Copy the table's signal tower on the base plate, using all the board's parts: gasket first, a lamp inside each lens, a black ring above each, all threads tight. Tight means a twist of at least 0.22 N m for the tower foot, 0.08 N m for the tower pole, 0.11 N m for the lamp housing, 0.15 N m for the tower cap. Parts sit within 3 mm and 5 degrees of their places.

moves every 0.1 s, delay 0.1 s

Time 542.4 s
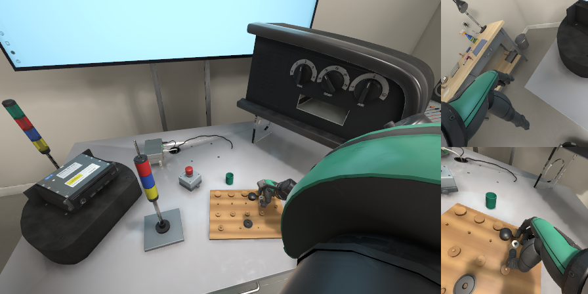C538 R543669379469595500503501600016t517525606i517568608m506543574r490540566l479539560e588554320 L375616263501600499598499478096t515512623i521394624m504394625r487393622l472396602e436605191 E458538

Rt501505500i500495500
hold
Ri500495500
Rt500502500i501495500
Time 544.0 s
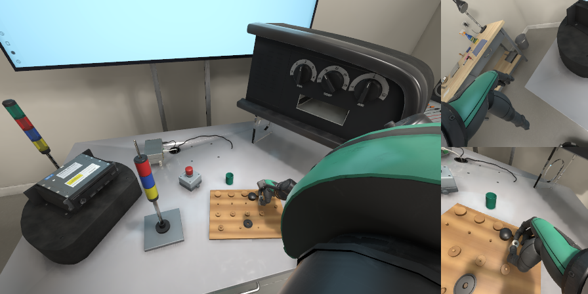C538 R543669379469595500503500600004t518532606i518560608m506544567r490540560l479539554e588554320 L375616263501600499598499478096t515512623i521394624m504394625r487393622l472396602e436605191 E458538

R498481499
R488471497501499500500m500501499r500501499l500501499
R475465493500498500500
R463459490500496500500
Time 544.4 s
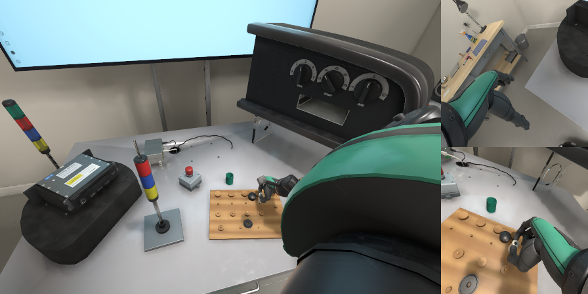C538 R540661378469595501502500600004t518532606i518560608m506544565r490541558l478541553e590546319 L375616263501600499598499478096t515512623i521394624m504394625r487393622l472396602e436605191 E458538

R457454488500495500500r499501499l500500499
R454451487500495500500
R453450487499495500500
R453451487499495500500
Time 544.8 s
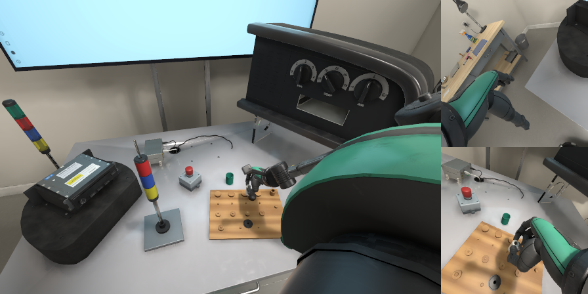C538 R523642373469595499497500600005t518532606i518560608m506544565r490542557l478541552e593538318 L375616263501600499598499478096t515512623i521394624m504394625r487393622l472396602e436605191 E458538

R453451487500494501500
R454450487500494501500
R454450487500494500500
R454450487500494500500
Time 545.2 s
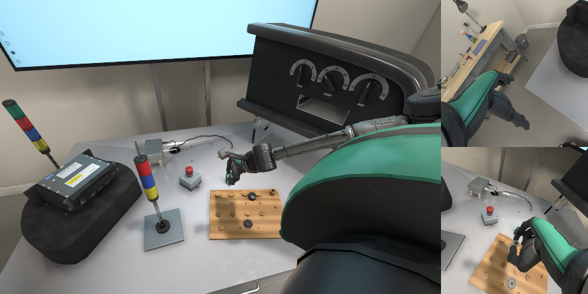C538 R507624368469595497490500599005t518532606i518560608m506544565r490542557l478541552e593536318 L375616263501600499598499478096t515512623i521394624m504394625r487393622l472396602e436605191 E458538

R454450488500494500500
R454449488499494500500
R455449488499495500500e481513516
R455449487500495501500e473511519
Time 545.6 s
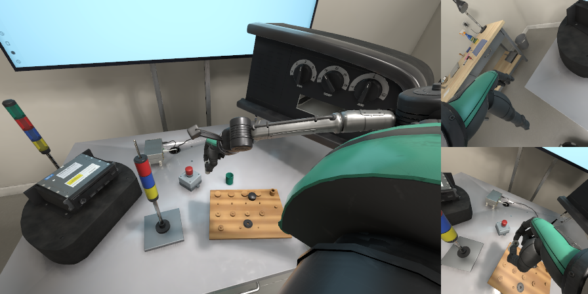C538 R486601362470595494481500598005t518532606i518560608m506544565r490542557l478541552e586541324 L375616263501600499598499478096t515512623i521394624m504394625r487393622l472396602e436605191 E458538

R455448488500495501500e467511521
R455449487500495500500e461514522
R455448488500495500500
R456450488500495500500
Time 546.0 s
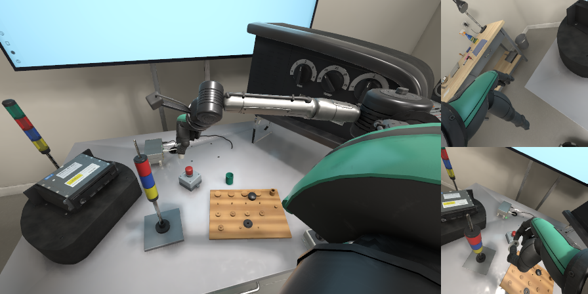C538 R468580357470595492474500597005t518532606i518560608m506544565r490542557l478541552e571546332 L375616263501600499598499478096t515512623i521394624m504394625r487393622l472396602e436605191 E458538

R458453488500496500500
R465463489500497500500
R474475491500498500500
R486488495
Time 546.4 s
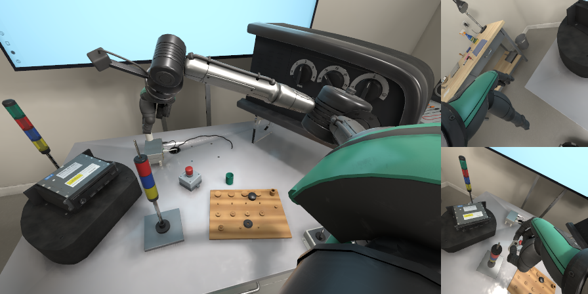C538 R452563352471595490469501595005t518532606i518560608m506544565r490542557l478541552e554546338 L375616263501600499598499478096t515512623i521394624m504394625r487393622l472396602e437605191 E458538

R495495499
hold
hold
hold
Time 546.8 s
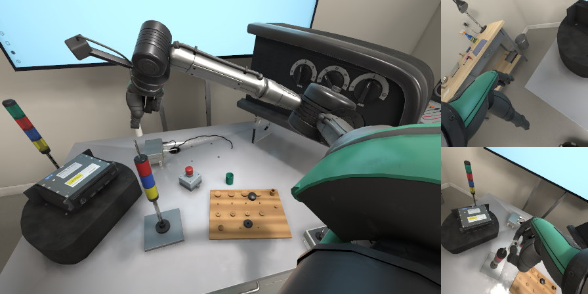C538 R450561351471595490469500595005t518532606i518560608m506544565r490542557l478541552e551546338 L375616263501600499598499478096t515512623i521394624m504394625r487393622l472396602e436605191 E458538

hold
R493503497
R488505495
R489507497
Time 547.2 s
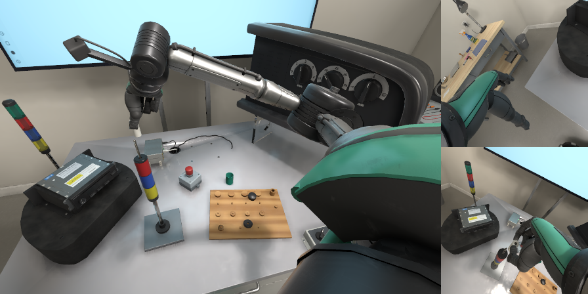C538 R447562350471595490469500595005t518532606i518560608m506544565r490542557l478541552e549547338 L375616263501600499598499478096t515512623i521394624m504394625r487393622l472396602e436605191 E458538

R496508501
R500509502
R501510501
R501517499
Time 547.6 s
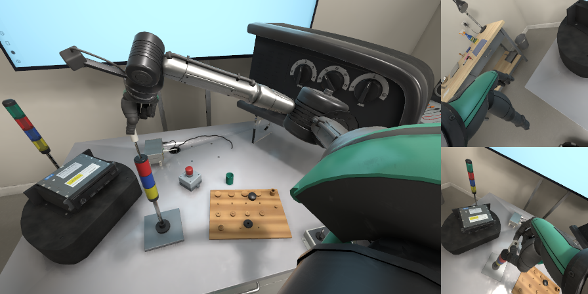C538 R446566351471595490469500595005t518532606i518560608m506544565r490542557l478541552e549548338 L375616263501600499598499478096t515512623i521394624m504394625r487393622l472396602e436605191 E458538

R501525498e507505498
R500529498
R500527499
R500521499
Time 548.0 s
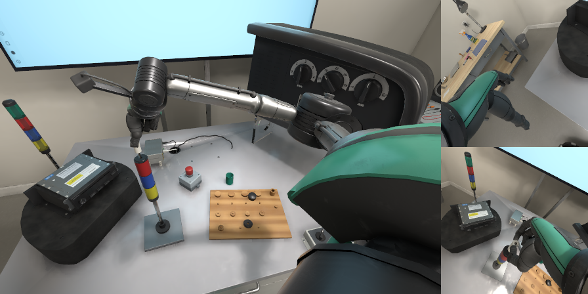C538 R446576350471595490469500595005t518532606i518560608m506544565r490542557l478541552e552551337 L375616263501600499598499478096t515512623i521394624m504394625r487393622l472396602e437605191 E458538

R500513500
R500506500
hold
hold
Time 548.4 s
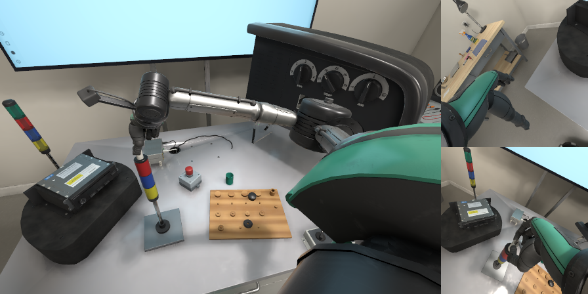C538 R446580350471595490469500595005t518532606i518560608m506544565r490542557l478541552e552553337 L375616263501600499598499478096t515512623i521394624m504394625r487393622l472396602e436605191 E458538

Rt500501500i501497499
R500501500t500500501i500500501
R500500500t500499500i500501500
Rt500498500i499502500
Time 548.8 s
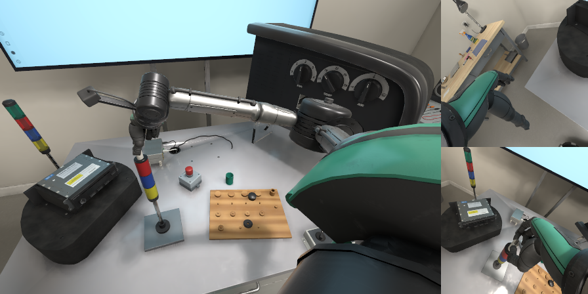C538 R446580350471595490469500595006t518532607i519560609m506544565r490542557l478541552e552553337 L375616263501600499598499478096t515512623i521394624m504394625r487393622l472396602e436605191 E458538

R500500500t500497499i500503499
Rt500497500i500503500
Rt499492500i499509499m500499503r500499502l500499502
Rt498492500i498510499m500500506r500499504l500499504
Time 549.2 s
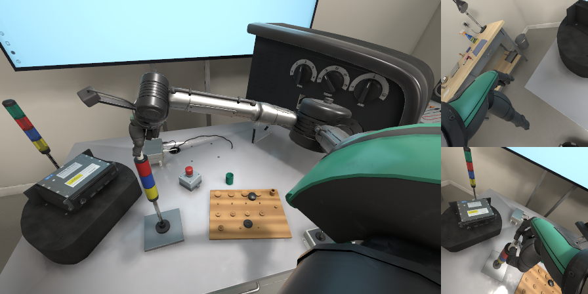C538 R446580350471595490469500595013t518527607i518565608m506544566r490542558l478541552e552553337 L375616263501600499598499478096t515512623i521394624m504394625r487393622l472396602e436605191 E458538

Rt499494500m500499507l500499503
Ri499503500m500500505l501498503
Rm500500503r500500502l501499503
Rm500500502
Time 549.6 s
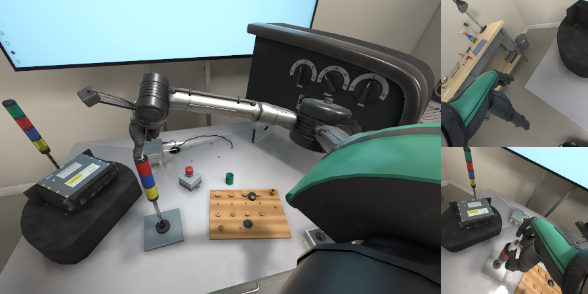C538 R446580350471595490469500595022t517521606i517573608m506544574r490541563l478539558e552553337 L375616263501600499598499478096t515512623i521394624m504394625r487393622l472396602e436605191 E458538

Rr500500502
Rr500500502l501500502
Rr500500502
R500499500r500500502l500500501
R506498502t499495500i499505500
R515495505r500499501
R522498509
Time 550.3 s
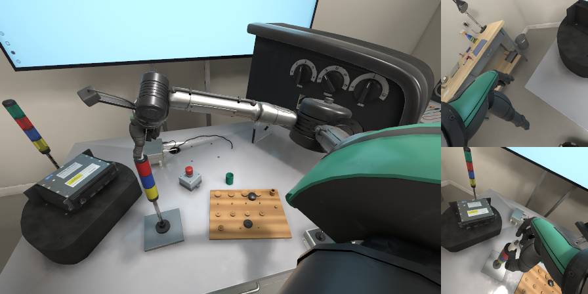C538 R448579351471595490469500595026t516518607i516575608m506543574r490541566l478539560e555552336 L375616263501600499598499478096t515512623i521394624m504394625r487393622l472396602e437605191 E458538

R524506512t500499500i500501500
R525519518500502500500
R529533525500504500500
R533542530500505500500
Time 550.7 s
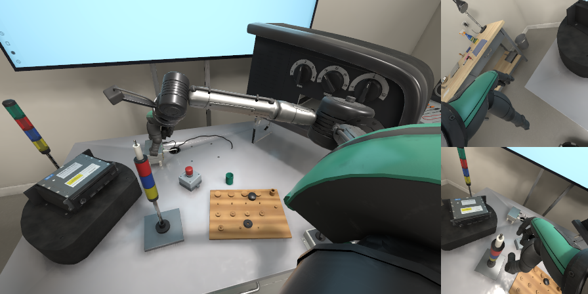C538 R457584357471595491470500596029t516517607i516577608m506543574r490540566l478539560e565551334 L375616263501600499598499478096t515512623i521394624m504394625r487393622l472396602e436605191 E458538

R536546533500505500500
R536547533500505500500
R536547533500506500500
R536546532500507500500
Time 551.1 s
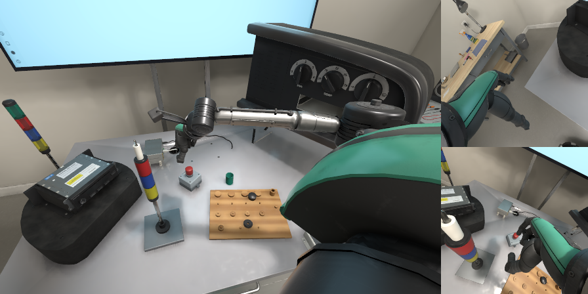C538 R470600369470595492476500597029t516517607i516577608m506543574r490540566l478539560e574551330 L375616263501600499598499478096t515512623i521394624m504394625r487393622l472396602e436605191 E458538

R537545532500507500500e511498494
R537545532501507500500e507499496
R537545533501507500500
R537546532500507500500
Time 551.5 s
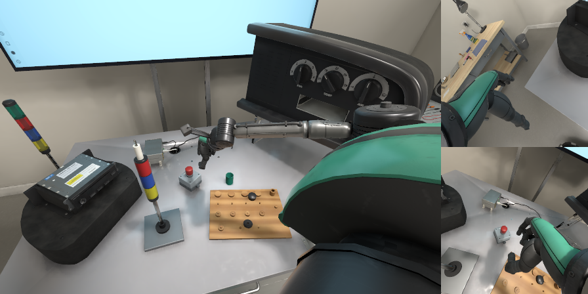C538 R486621384469595496486500599029t516517607i516577608m506543574r490540566l478539560e579551327 L375616263501600499598499478096t515512623i521394624m504394625r487393622l472396602e436605191 E458538

R538544533500507500500
R538544533501507500500
R538544533501506500500
R536544533500506500500
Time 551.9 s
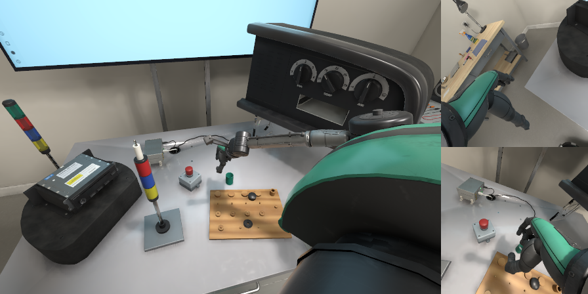C538 R500637396469595498495501600029t516517607i516577608m506543574r490540566l478539560e578555327 L375616263501600499598499478096t515512623i521394624m504394625r487393622l472396602e436605191 E458538

R535543533500506500500
R530539528501505500500
R522531520
R511519512
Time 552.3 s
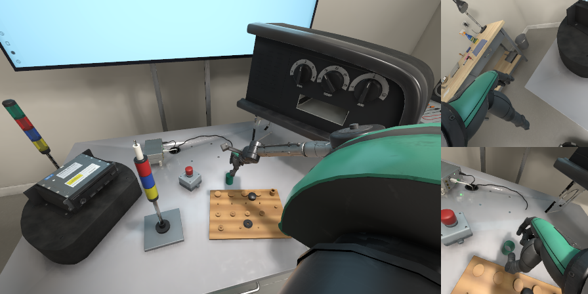C538 R515656410469595500502501600029t516517607i516577608m506543574r490540566l478539560e569565327 L375616263501600499598499478096t515512623i521394624m504394625r487393622l472396602e436605191 E458538

R504508506
hold
R499500500500501500500
R499500500
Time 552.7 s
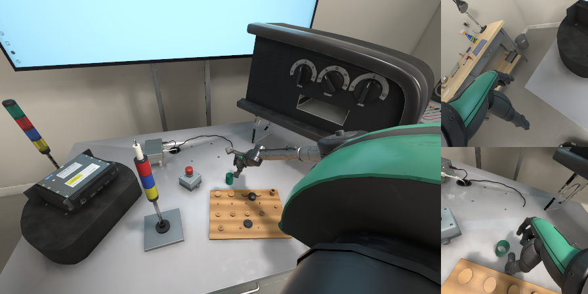C538 R517660412469595501503500600029t516517607i516577608m506543574r490540566l478539560e567566327 L375616263501600499598499478096t515512623i521394624m504394625r487393622l472396602e436605191 E458538

hold
hold
hold
R492506499
R486513498
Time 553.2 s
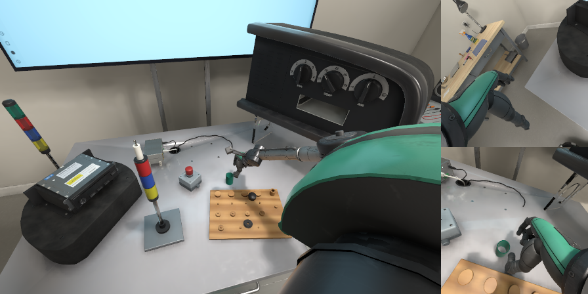C538 R517660412469595501503500600029t516517607i516577608m506543574r490540566l478539560e566567327 L375616263501600499598499478096t515512623i521394624m504394625r487393622l472396602e436605191 E458538

R485519498
R490521500
R495519500
R499513500
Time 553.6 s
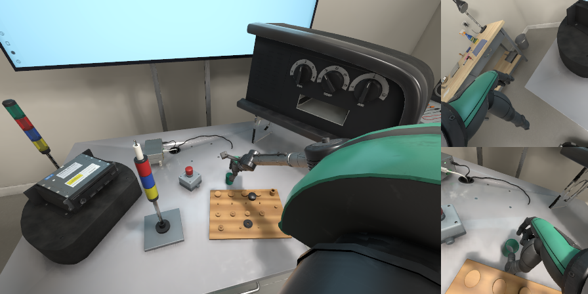C538 R512668412469595500503501600029t516517607i516577608m506543574r490540566l478539560e558573327 L375616263501600499598499478096t515512623i521394624m504394625r487393622l472396602e437605191 E458538

R501507500
hold
hold
Rt500502500i500497500
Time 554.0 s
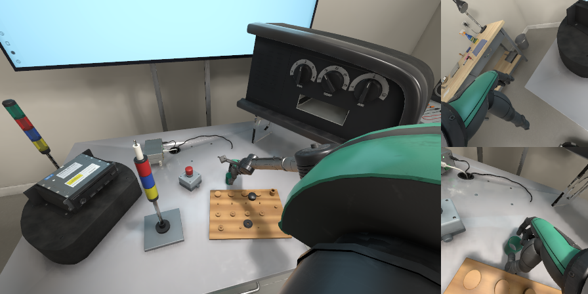C538 R512670412469595501503500600029t516517607i516577608m506543574r490540566l478539560e556574327 L375616263501600499598499478096t515512623i521394624m504394625r487393622l472396602e436605191 E458538

Rt501508500i501492500
Rt501509500i501493500
Rt500503499i500498499m500500499r500500499l501501499
Rt500502499i500498499m500500497r500500497l501500497
Rl501500497
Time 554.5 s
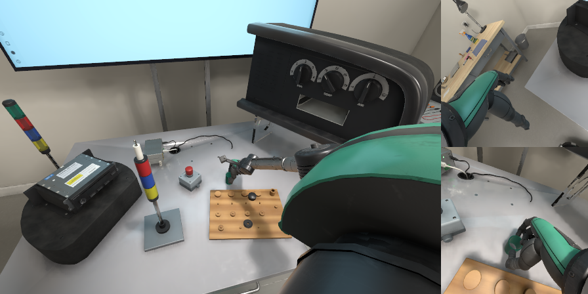C538 R512670412469595501503500600020t517523606i517572607m506543574r490540565l479539559e556574327 L375616263501600499598499478096t515512623i521394624m504394625r487393622l472396602e436605191 E458538

Rt500502499i500497499m500500497r500500497
Rt500503499i500496499m500500497r500500497l501500497
Rm500500497
Rm500500497r500500497
